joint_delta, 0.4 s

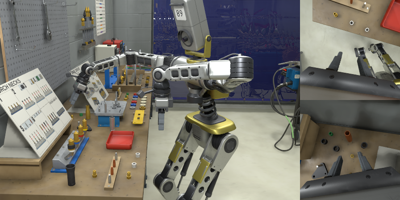R joints 98 69 -109 77 -93 52 17, 558 -487 111, 48 -5 -88, -11 -99 0, 47. L joints 127 54 -121 119 -72 80 30, 375 223 183, 0 0 -100, -46 -89 0, 47. Torso joints 377. Base. Camera 940 1171 618, -46 -84 -29, -88 47 1

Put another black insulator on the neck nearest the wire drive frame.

R440404461380347466872500 L499500499500499499500500 T501 B500500500
